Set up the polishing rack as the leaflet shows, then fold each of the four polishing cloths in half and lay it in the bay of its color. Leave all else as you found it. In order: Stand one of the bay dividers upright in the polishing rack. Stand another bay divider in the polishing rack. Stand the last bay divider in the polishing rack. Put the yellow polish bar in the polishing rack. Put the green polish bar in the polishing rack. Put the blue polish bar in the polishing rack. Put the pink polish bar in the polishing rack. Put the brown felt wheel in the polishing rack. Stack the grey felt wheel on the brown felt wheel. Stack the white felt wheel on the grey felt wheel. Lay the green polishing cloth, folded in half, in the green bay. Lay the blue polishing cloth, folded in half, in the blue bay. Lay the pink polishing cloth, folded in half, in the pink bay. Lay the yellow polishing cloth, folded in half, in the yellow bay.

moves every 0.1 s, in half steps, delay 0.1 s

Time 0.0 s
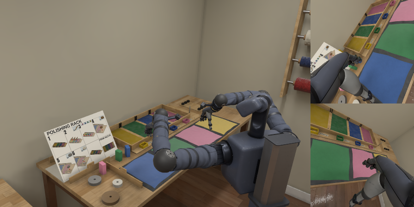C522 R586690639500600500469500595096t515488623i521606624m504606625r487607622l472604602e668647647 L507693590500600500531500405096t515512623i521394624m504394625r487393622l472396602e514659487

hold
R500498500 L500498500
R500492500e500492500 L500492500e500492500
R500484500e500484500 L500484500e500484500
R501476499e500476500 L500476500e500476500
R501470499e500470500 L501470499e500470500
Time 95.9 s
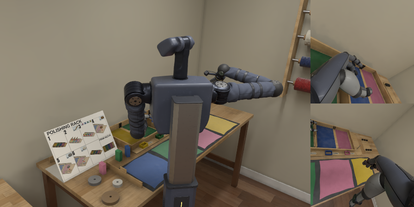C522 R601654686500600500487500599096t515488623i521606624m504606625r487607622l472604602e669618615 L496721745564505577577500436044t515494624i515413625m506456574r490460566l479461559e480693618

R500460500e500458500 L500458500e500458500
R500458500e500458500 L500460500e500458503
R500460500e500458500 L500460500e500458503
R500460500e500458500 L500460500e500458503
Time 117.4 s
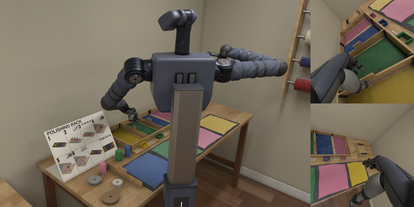C522 R601628686500600500487500599096t515488623i521606624m504606625r487607622l472604602e669591615 L468731712505600501440504420014t515473624i515432626m506457574r490460566l479461560e438653622

L501462484t500516500i500485500
L506454460500494500500t500521500i500480500
L513456431499486501500
L514468416497476500500
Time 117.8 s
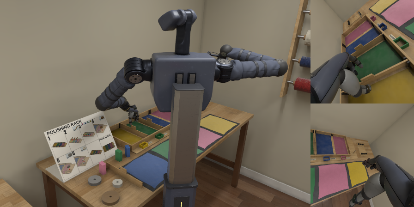C522 R601628687500600500486500599096t515488623i521606624m504606625r487607622l472604602e669591615 L469723705504600501443503418039t515490625i515415626m506457574r490460566l479461560e431651616

L511480413499470499500
L509488414500466500500
L507490417499466501500
L505492416497466500500
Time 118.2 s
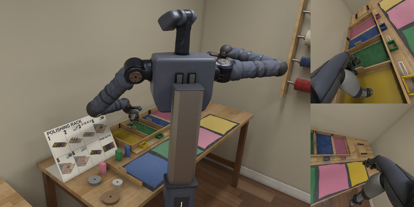C522 R601628686500600500486500599096t515488623i521606624m504606625r487607622l472604602e669591615 L472719686504600502463503407047t515496624i515411626m506457574r490460566l479461560e423653598

L502494413499466499500
L501498412499466501500
L499500411499466501500
L499498411499466501500
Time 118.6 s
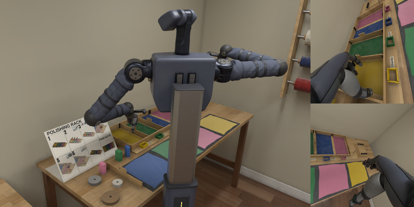C522 R601628686500600500487500599096t515488623i521606624m504606625r487607622l472604602e669591615 L472717667503600502488502401047t515496624i515411626m506457574r490460566l479461560e424656577

L496498411499466501500
L495500412497466500500
L498502412496466502500
L498502412497466503500
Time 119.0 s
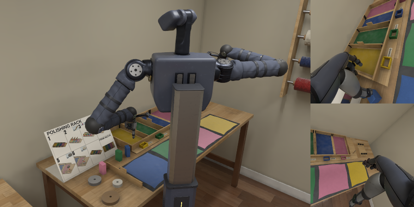C522 R601628686500600500486500599096t515488623i521606624m504606625r487607622l472604602e669591615 L471716647503600502514501401047t515496624i515411626m506457574r490460566l479461560e430656556

L496504411499468501500
L496504411499468501500
L495504412499466501500
L494506414499466501500
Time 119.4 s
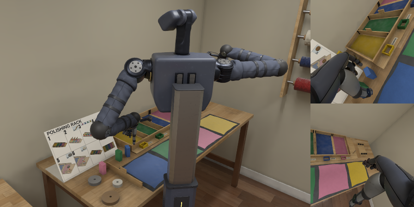C522 R601628686500600500486500599096t515488623i521606624m504606625r487607622l472604602e669591615 L470716628501600502539501408047t515496624i515411626m506457574r490460566l479461560e441652536

L491506414497466500500e553458429
L488506414497466500500e549454436
L487510416499466501500e552452442
L487516416499468501500e555452447
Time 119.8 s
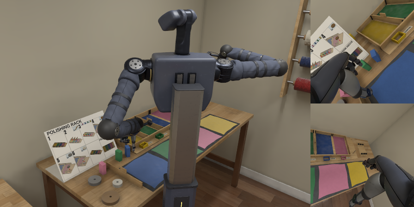C522 R601628686500600500486500599096t515488623i521606624m504606625r487607622l472604602e669591615 L468718606501600501564500423047t515496624i515411626m506457574r490460566l479461560e456639516

L485520414497470503500e551454455
L482532415499478501500e533456466
L477540421500488500500e513460477
L480540439500494500500e490476491
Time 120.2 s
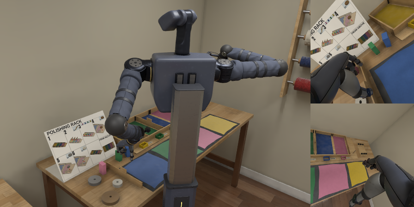C522 R601628686500600500487500599096t515488623i521606624m504606625r487607622l472604602e669591615 L464725588500600500576500435047t515496624i515411626m506457574r490460566l479461560e463629508

L484534458e476492503
L489520479e483498504
L497506495
hold
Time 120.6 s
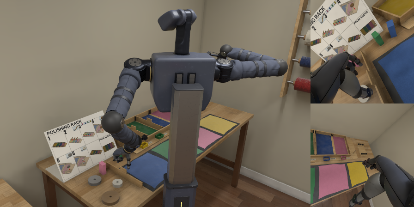C522 R600628686500600500486500599096t515488623i521606624m504606625r487607622l472604602e669591615 L461729582500600500577500436047t515496624i515411626m506457574r490460566l479461560e460628509

hold
hold
L499510501t500496500i500502500
L500518503i500503500
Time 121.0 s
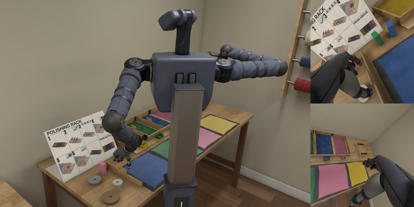C522 R601628686500600500486500599096t515488623i521606624m504606625r487607622l472604602e669591615 L462729582500600500577500436047t515496624i515411626m506457574r490460566l479461560e460628509

L500524500
L500524500t500496500i500503500
L501524499t500499500i500501500
L501522499t500496500i500503500
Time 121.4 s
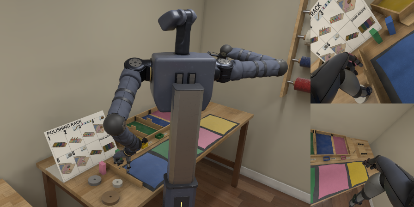C522 R601628686500600500487500599096t515488623i521606624m504606625r487607622l472604602e669591615 L462735582500600500577500436040t515491624i516415626m506457574r490460566l479461560e461631510

L500516500t500501500i499500500
L499510499
L500506500
L499502501
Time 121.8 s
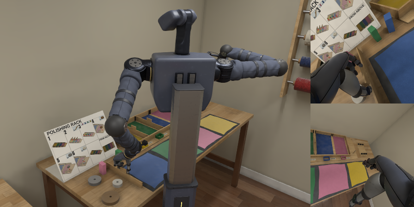C522 R601628686500600500487500599096t515488623i521606624m504606625r487607622l472604602e669591615 L462738582500600500577500436040t515491624i515415626m506457574r490460566l479461560e462634511

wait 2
Lt500496500i501502500
Lt500495500i501503500
Li500503500
Lt500496500i500504500
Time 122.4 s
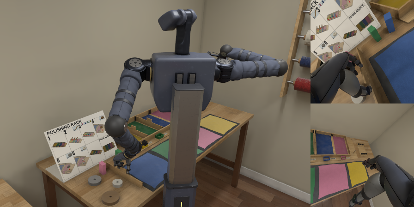C522 R601628686500600500487500599096t515488623i521606624m504606625r487607622l472604602e669591615 L462738582500600500577500436036t515488624i515417626m506457574r490460566l479461560e462634511

Lt500496500i500504500
Li500505500
Lt500497500i500505500
Lt500501500i500501500
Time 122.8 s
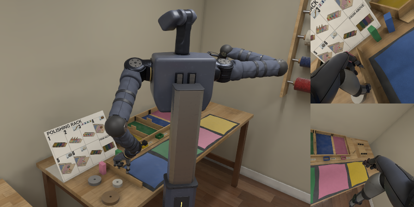C522 R601628686500600500487500599096t515488623i521606624m504606625r487607622l472604602e669591615 L462738582500600500577500436031t515485624i515421626m506457574r490460566l479461560e462634511

Lt500496499i500504499l500500499
Lt501491499i501508499m500500497r500500497l500500497
Lt501488498i501511498
Lm500500497l501500497
Lt500488498i501512498m500500497r500500497l501499498
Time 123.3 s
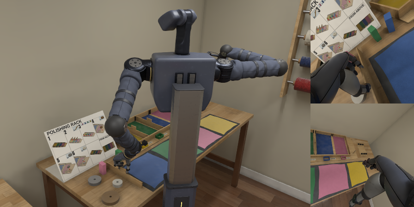C522 R601628686500600500487500599096t515488623i521606624m504606625r487607622l472604602e669591615 L462738582500600500577500436029t515484624i515423625m506457572r490460564l479461557e462634511

Lt500488499m500500497l501499498
Lm500500497r500500497l500500498
L500496500t501487498i501513498m500500497r500500497l500500498
L501482499t501486498i501514498m500500497l500500498
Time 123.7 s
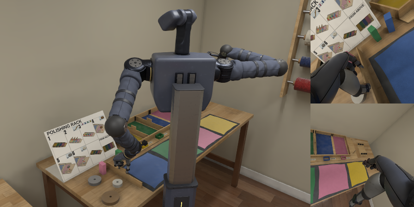C522 R601628686500600500487500599096t515488623i521606624m504606625r487607622l472604602e669591615 L462738582500600500577500436028t515483624i515423625m506457568r491460560l479460554e462634511

L500464500t501485498i501515498m500500497r500499497l500499498e487478491
L500444506m500500497l500499498e478470488
L505432515m500499498e450472499
L513432530r499499499l500499499e452488508
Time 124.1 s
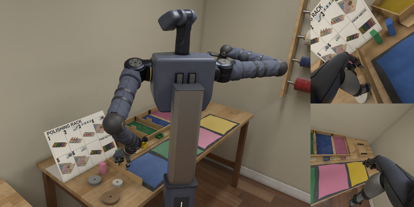C522 R601628686500600500487500599096t515488623i521606624m504606625r487607622l472604602e669591615 L462728583500600500577500436028t515483624i515423625m506457564r491459557l479459552e456628509

L517438547e481506510
L520452561
L525466571m500499499r500499499
L528476576
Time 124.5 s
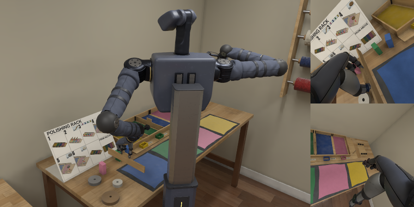C522 R600628686500600500487500599096t515488623i521606624m504606625r487607622l472604602e669591615 L465717592500600500577500436028t515483624i515423625m506456563r490458557l478458551e454630511

L529484582e527576545
L524490581
L519494581
L516496581
